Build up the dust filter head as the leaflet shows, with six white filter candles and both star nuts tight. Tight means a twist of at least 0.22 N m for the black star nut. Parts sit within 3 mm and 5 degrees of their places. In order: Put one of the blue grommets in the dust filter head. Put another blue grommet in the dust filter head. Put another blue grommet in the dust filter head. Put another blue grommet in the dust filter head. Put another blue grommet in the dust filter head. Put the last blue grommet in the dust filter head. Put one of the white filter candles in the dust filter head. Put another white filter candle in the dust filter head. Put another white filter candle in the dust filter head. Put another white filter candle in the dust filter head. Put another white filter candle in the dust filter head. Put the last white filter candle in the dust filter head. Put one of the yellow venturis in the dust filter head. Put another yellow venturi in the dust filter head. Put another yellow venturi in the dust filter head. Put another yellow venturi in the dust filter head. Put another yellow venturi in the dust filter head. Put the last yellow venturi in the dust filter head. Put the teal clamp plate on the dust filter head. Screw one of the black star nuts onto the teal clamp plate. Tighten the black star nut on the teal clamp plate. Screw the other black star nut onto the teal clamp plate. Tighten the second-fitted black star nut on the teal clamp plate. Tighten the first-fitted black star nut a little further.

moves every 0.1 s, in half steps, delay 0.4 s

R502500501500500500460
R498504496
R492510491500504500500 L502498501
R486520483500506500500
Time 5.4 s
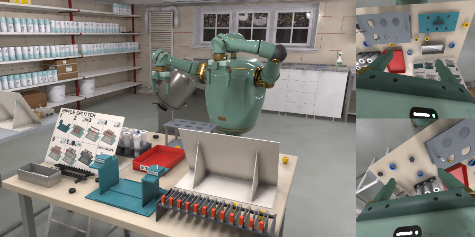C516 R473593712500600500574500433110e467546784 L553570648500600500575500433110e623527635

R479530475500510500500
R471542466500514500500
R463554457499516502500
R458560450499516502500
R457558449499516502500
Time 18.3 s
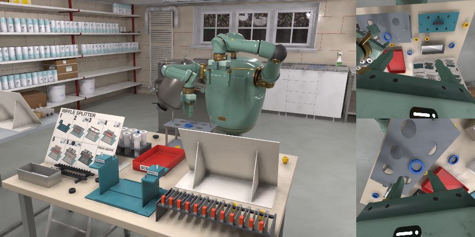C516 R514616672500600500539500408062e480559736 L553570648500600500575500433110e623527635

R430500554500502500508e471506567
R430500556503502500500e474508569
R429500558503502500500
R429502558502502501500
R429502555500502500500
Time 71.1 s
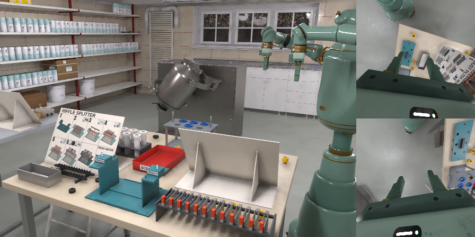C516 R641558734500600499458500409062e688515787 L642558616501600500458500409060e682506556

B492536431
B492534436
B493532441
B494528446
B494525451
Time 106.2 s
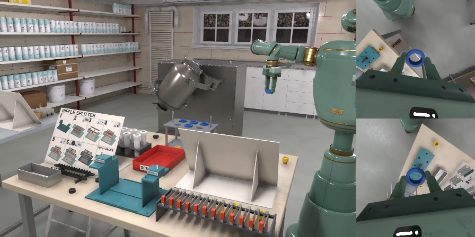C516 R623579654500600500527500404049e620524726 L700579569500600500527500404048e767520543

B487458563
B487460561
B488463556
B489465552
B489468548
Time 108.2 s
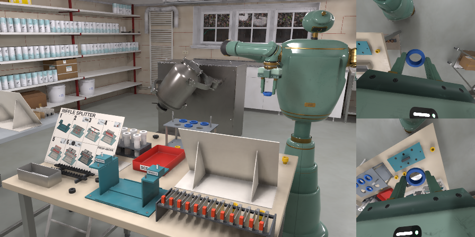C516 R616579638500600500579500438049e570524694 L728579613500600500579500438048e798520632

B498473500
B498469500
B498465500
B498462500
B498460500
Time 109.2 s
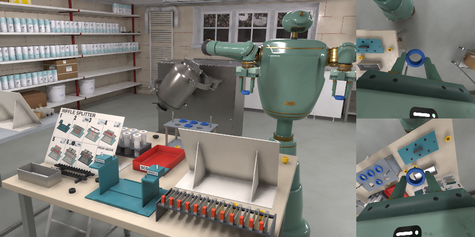C516 R587579646500600500579500438049e542524703 L699579622500600500579500438048e769520641

B497448500
B497447500
B497446501
B497446501
B496446500
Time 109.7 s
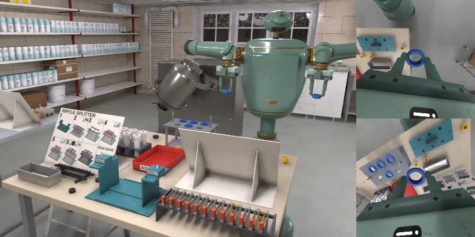C516 R564579653500600500579500438049e516524710 L676579629500600500579500438048e744520649

B496446500
B497446500
B497448500
B497449501
B497450501
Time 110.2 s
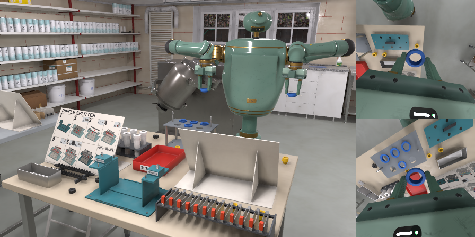C516 R533579663500600500579500438049e487524719 L645579638500600500579500438048e715520657

B497452500
B497454500
B498456500
B498459500
B498462500
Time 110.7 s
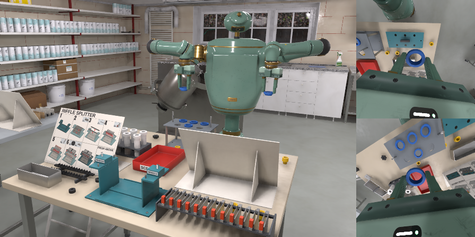C516 R505579671500600500579500439049e460524727 L617579647500600500579500439048e687520666

B498465500
B498469500
B498472500
B498475501
B499479501
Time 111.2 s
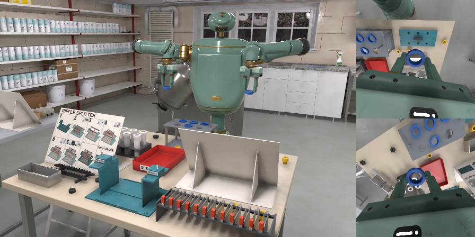C516 R482579678500600500579500439049e437524734 L594579654500600500579500439048e664520673

B499483500
B499487500
B499491500
B500495500
hold
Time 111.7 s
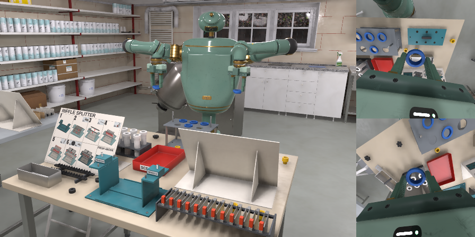C516 R468579682500600500579500439049e422524738 L580579658500600500579500439048e650520677

hold
hold
hold
hold
R508504499500504500500
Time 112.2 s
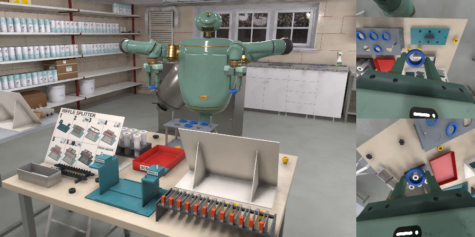C516 R464579683500600500579500439049e418524739 L576579659500600500579500439048e646520678

R520510498500506500500
R534518497500510500500
R545524496500516500500
R559534494500522500500
R570542493498524499500
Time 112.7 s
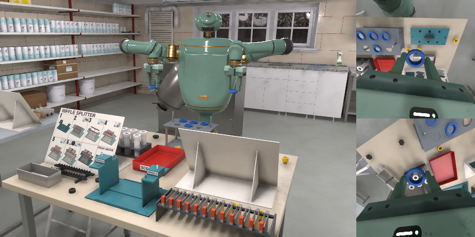C516 R464579683500600500579500438049e419524738 L576579659500600500579500439048e646520678

R574544491498526499500
R572546492498526499500
R566552492498526499500
R559560494498526499500
R548570495500526500500
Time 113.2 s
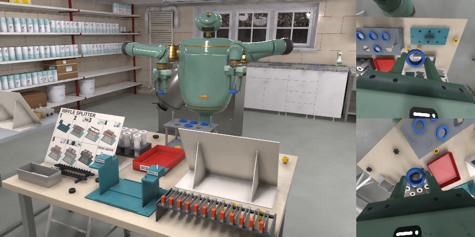C516 R479587681500600500567501426049e424528728 L576579659500600500579500439048e646520678

R537576497500526500500
R524576496498524499500
R513574497498520499500
R504568498
R500558500
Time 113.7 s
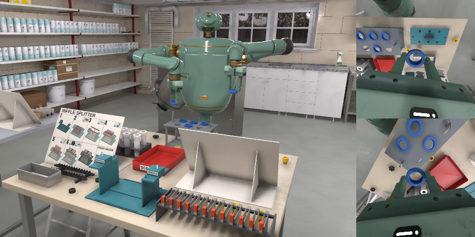C516 R496604679500600501546501411049e434539715 L576579659500600500579500439048e646520678

R500546503
R500536503
R499526502
R497516500
hold
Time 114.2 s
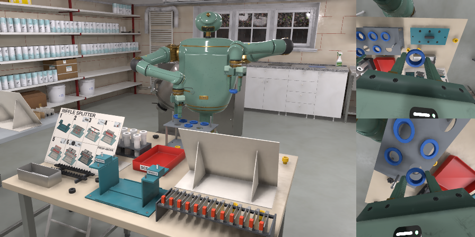C516 R500623678500600501533501406049e439551713 L576579659500600500579500439048e646520678

R499502502
hold
hold
hold
R502500501
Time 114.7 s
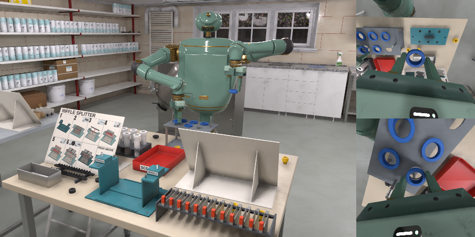C516 R500630679500600500533500406049e439555713 L576579659500600500579500439048e646520678

R503504500
R502506501
R502506501
R500506500
R499508502
R500508503
R500506503
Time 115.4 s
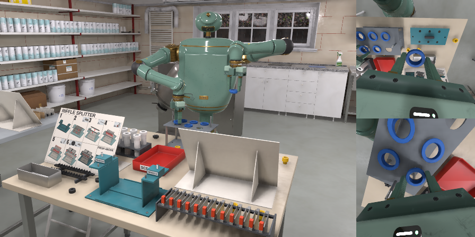C516 R500631679500600500533500406049e440555713 L576579659500600500579500439048e646520678

R502506501
R500508500
R500508500
R500506500
R502506501
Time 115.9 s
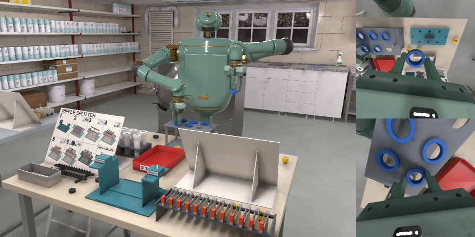C516 R500633679500600500533500406049e440556713 L576579659500600500579500439048e646520678

hold
R500500500
hold
hold
hold
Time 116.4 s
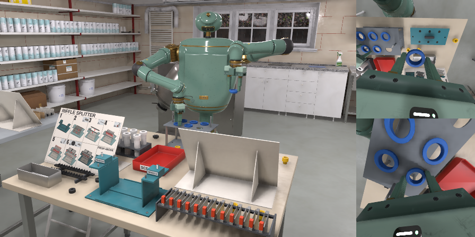C516 R500634679500600500533500406049e440557713 L576579659500600500579500439048e646520678

hold
hold
R502500501500500500515
R502500501500502500510
hold
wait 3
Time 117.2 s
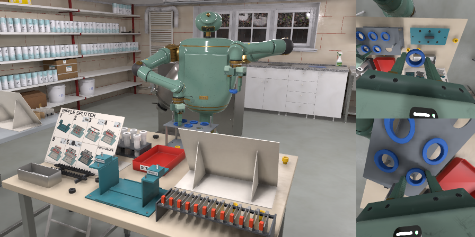C516 R500634679500600500533500406051e440557713 L576579659500600500579500439048e646520678

R499488502
R499476502
R499460502
R500446500
R500430497
R495418496500498500503
R475424487
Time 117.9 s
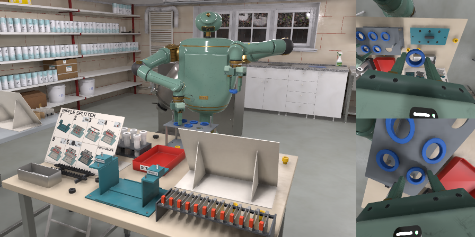C516 R500631679500600500532500405059e440556713 L576579659500600500579500439048e646520678

R452440476
R435464469
R423486465
R420496462
R421500463
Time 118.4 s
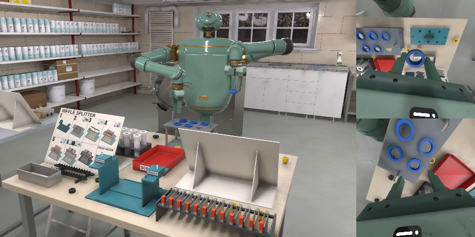C516 R497613677500600500533500406062e436544714 L576579659500600500579500439048e646520678

R420502462
R421504461
R424508458
R426516457
R436536465
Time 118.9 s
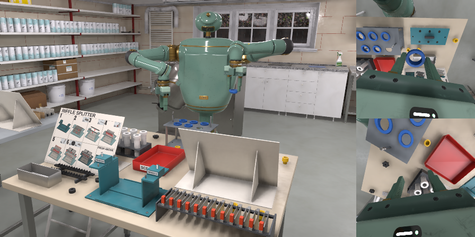C516 R477608667501600500533500406062e429539720 L576579659500600500579500439048e646520678

R446556474
R464564484
R485564493
R497556497
R500544500
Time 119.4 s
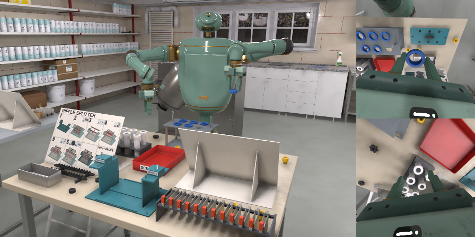C516 R456612656501600501533500406062e429541721 L576579659500600500579500439048e646520678

R502530501
R500520503
R499510502
hold
hold
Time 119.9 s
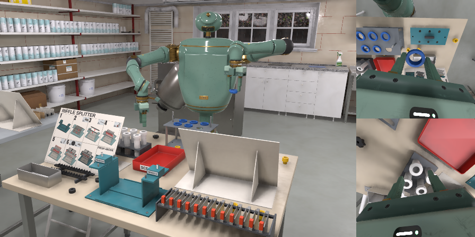C516 R451628654500600500533500406062e432549719 L576579659500600500579500439048e646520678

hold
L490502502500502500500
L479508503500504500500
L468516504500506500500
L459522505500510500500
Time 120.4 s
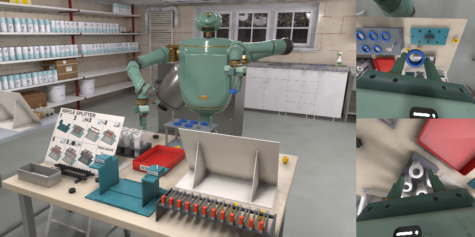C516 R451631654500600500533500406062e432551719 L576579659500600500579500439048e646520678

L444526508499514502500
L429532511499516502500
L423532509500516500500
L424532507500516500500
L426534509499516502500
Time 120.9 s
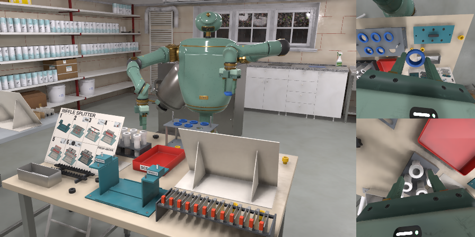C516 R451631654500600500533500406062e432551719 L568583660500600500575500434048e640522675

L428536508499516502500
L430542510499516502500
L436552512499516502500
L448562509499516502500
L462570505499516502500
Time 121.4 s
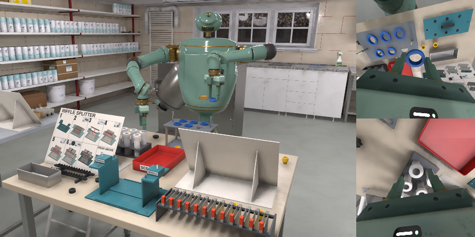C516 R451631654500600500533500406062e432551719 L547593662501600500564500423048e620527667

L477572502499514502500
L489570501499510502500
L496564499
L500556500
L502546501
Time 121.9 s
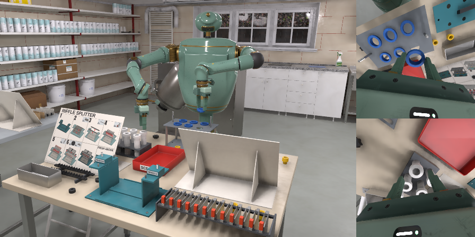C516 R451631654500600500533500406062e432551719 L532609664500600500551500414048e604538666

L503536500
L502524501
L502514501
L502508501
hold
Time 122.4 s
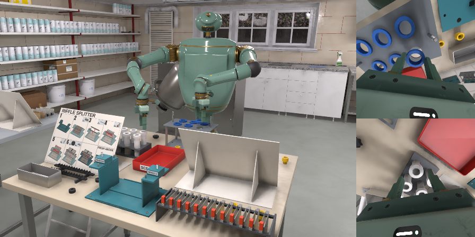C516 R451631654500600500533500406062e432551719 L531625664500600500549500413048e601550667

hold
hold
L500498500
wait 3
L500502497
L498506496
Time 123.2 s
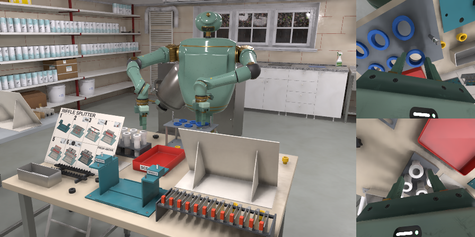C516 R451631654500600500533500406062e432551719 L532628664500600500549500413048e601552668

L498508499
L500508500
L502508501
L502508501
L500508500
L500506500
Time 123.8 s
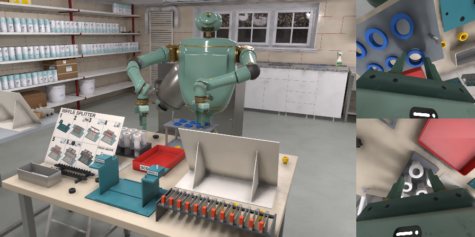C516 R451631654500600500533500406062e432551719 L531630663500600500549500413048e601553668

L500506500
L500506500
L500508500
L502508501
L502508501
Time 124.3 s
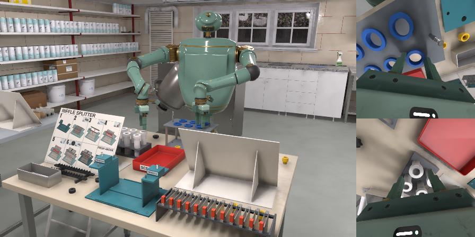C516 R451631654500600500533500406062e432551719 L531632663500600500549500413048e600555668

L500508500
hold
L500500500
hold
hold
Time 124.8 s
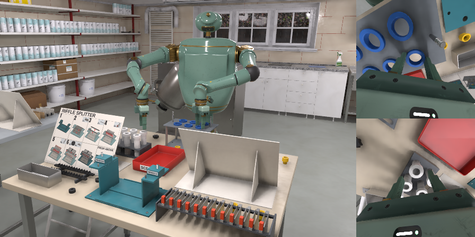C516 R451631654500600500533500406062e432551719 L531633663500600500549500413048e600556668

hold
hold
hold
L502500501500500500515
L502500501500500500510
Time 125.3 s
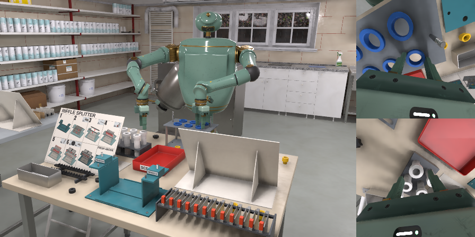C516 R451631654500600500533500406062e432551719 L531633663500600500549500413048e600556668

hold
hold
L500494500
L500484500
L502470501
L500456500
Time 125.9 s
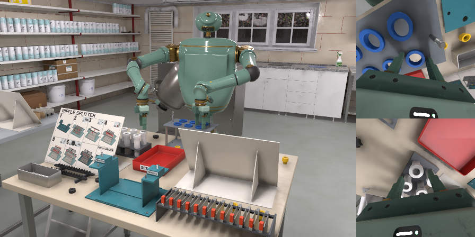C516 R451631654500600500533500406062e432551719 L532633663500600500549500413058e600556668

L500442497
L501426498
L506418499
L514418501
L527422502501498498500
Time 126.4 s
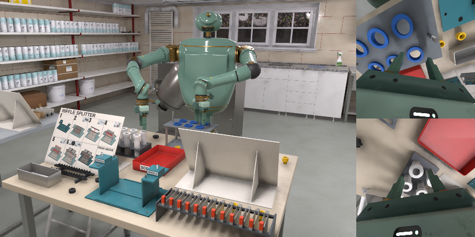C516 R451631654500600500533500406062e432551719 L531626663500600500549500413058e601552667

L541426498501494498500
L555436493501490498500
L568450494500484500500
L578460494500482500500
L580464494501482498500
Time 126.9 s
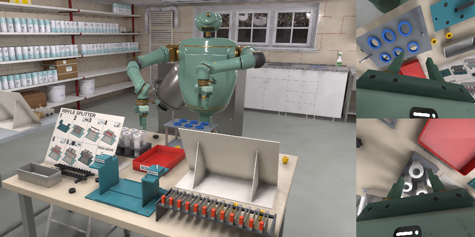C516 R451631654500600500533500406062e432551719 L535606663500600500549500413058e606537666

L580468494501482498500
L582470495501482498500
L582470495501480498500
L580470494501480498500
L576472493501482498500
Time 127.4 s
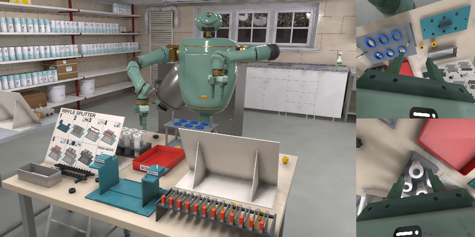C516 R451631654500600500533500406062e432551719 L555591661499600499562500422058e625527668

L570474493501484498500
L563476495501486498500
L553480495501490498500
L541486498501494498500
L530490499
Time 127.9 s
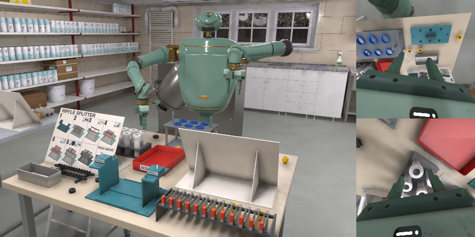C516 R451631654500600500533500406062e432551719 L577583659499600500575500434058e645522677

L518494500
hold
hold
hold
R500512500
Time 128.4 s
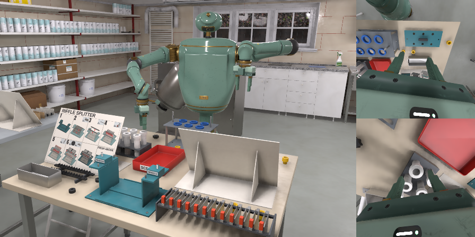C516 R451631654500600500533500406062e432551719 L588579658500600500579500439058e655521685

R501524498
R504528498
R503528497
R503522500
R502514501
R502508501
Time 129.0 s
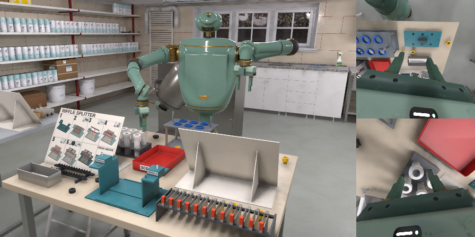C516 R451634654500600500533500406062e433552719 L589579658500600500579500439058e656521685

hold
hold
R500498500500500500495
hold
R502498501500500500495
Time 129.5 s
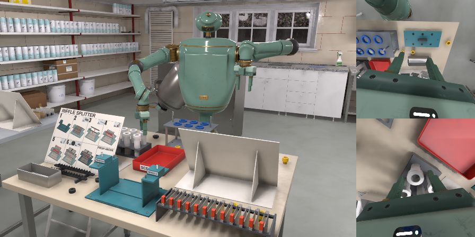C516 R452640653500600500533500406062e435556718 L589579658500600500579500439058e656521685

hold
R499500502500500500495
hold
R500500500500500500495
R502498501
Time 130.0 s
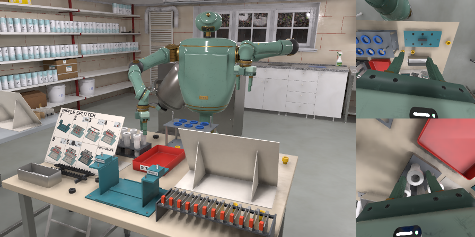C516 R452639653500600500533500406052e435556718 L589579658500600500579500439058e656521685

R502498501500500500495
hold
R500500500500500500495
hold
hold
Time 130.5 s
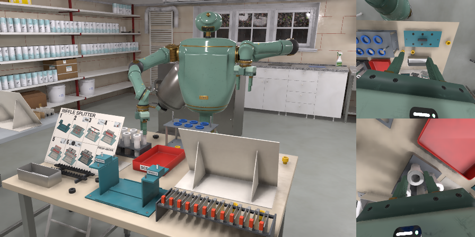C516 R452639653500600500533500406042e435556718 L589579658500600500579500439058e656521685

R500494503
R500486503
R499478502
R500470500
R500462500
R500454503
R499446502
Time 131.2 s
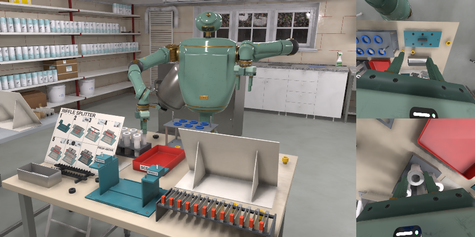C516 R452638654500600500533500406041e434555718 L589579658500600500579500439058e656521685

R499438502
R500430503
R500426503
R504424501
R511422499
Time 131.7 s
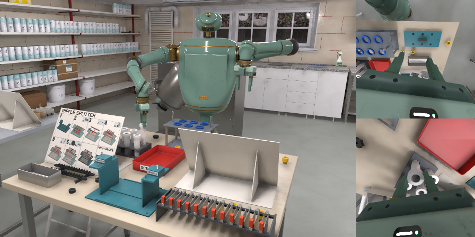C516 R452627654500600500533500406041e431548719 L589579658500600500579500439058e656521685

R522426502
R536432507
R552444506
R565458507
R573474509
